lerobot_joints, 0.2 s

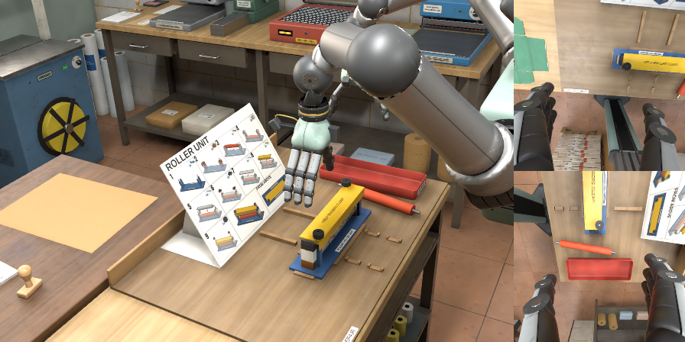R joints 133 34 -120 106 -77 33 151, 507 -200 1156, 0 0 -100, 100 9 0, 126, tips 0 -75 145, 23 74 147, 0 74 147, -23 74 147. L joints 154 39 -133 123 -68 40 -106, 429 225 1187, 0 0 -100, 0 -100 0, 126, tips 0 76 145, 23 -74 147, 0 -74 147, -23 -74 147. Torso joints 780. Base. Camera -54 1201 1825, 47 -73 -49, -86 -51 -5
{"right_j1.pos": 133.4, "right_j2.pos": 34.2, "right_j3.pos": -120.0, "right_j4.pos": 106.2, "right_j5.pos": -77.3, "right_j6.pos": 32.5, "right_j7.pos": 151.0, "right_grip.pos": 100, "right_thumb_x.pos": 0.0, "right_thumb_y.pos": -75.3, "right_thumb_z.pos": 145.1, "right_index_x.pos": 23.0, "right_index_y.pos": 73.7, "right_index_z.pos": 146.7, "right_middle_x.pos": 0.0, "right_middle_y.pos": 73.6, "right_middle_z.pos": 146.7, "right_ring_x.pos": -23.0, "right_ring_y.pos": 73.6, "right_ring_z.pos": 146.7, "left_j1.pos": 153.6, "left_j2.pos": 38.6, "left_j3.pos": -132.9, "left_j4.pos": 123.0, "left_j5.pos": -67.5, "left_j6.pos": 40.1, "left_j7.pos": -106.0, "left_grip.pos": 100, "left_thumb_x.pos": 0.0, "left_thumb_y.pos": 75.8, "left_thumb_z.pos": 144.9, "left_index_x.pos": 23.0, "left_index_y.pos": -74.1, "left_index_z.pos": 146.5, "left_middle_x.pos": 0.0, "left_middle_y.pos": -74.1, "left_middle_z.pos": 146.5, "left_ring_x.pos": -23.0, "left_ring_y.pos": -74.1, "left_ring_z.pos": 146.5, "t1.pos": 780.2, "forward.pos": 0.0, "left.pos": 0.0, "turn_left.pos": 0.0}

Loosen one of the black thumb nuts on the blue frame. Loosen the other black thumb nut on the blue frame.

{"right_j1.pos": 133.6, "right_j2.pos": 34.0, "right_j3.pos": -120.0, "right_j4.pos": 105.9, "right_j5.pos": -77.5, "right_j6.pos": 32.9, "right_j7.pos": 150.8, "right_grip.pos": 100, "right_thumb_x.pos": 0.0, "right_thumb_y.pos": -75.3, "right_thumb_z.pos": 145.1, "right_index_x.pos": 23.0, "right_index_y.pos": 73.6, "right_index_z.pos": 146.8, "right_middle_x.pos": 0.0, "right_middle_y.pos": 73.6, "right_middle_z.pos": 146.8, "right_ring_x.pos": -23.0, "right_ring_y.pos": 73.6, "right_ring_z.pos": 146.8, "left_j1.pos": 153.9, "left_j2.pos": 38.4, "left_j3.pos": -132.8, "left_j4.pos": 122.6, "left_j5.pos": -67.8, "left_j6.pos": 40.6, "left_j7.pos": -106.4, "left_grip.pos": 100, "left_thumb_x.pos": 0.0, "left_thumb_y.pos": 75.8, "left_thumb_z.pos": 144.9, "left_index_x.pos": 23.0, "left_index_y.pos": -74.1, "left_index_z.pos": 146.5, "left_middle_x.pos": 0.0, "left_middle_y.pos": -74.1, "left_middle_z.pos": 146.5, "left_ring_x.pos": -23.0, "left_ring_y.pos": -74.1, "left_ring_z.pos": 146.5, "t1.pos": 765.5, "forward.pos": 0.1, "left.pos": 0.0, "turn_left.pos": 0.0}
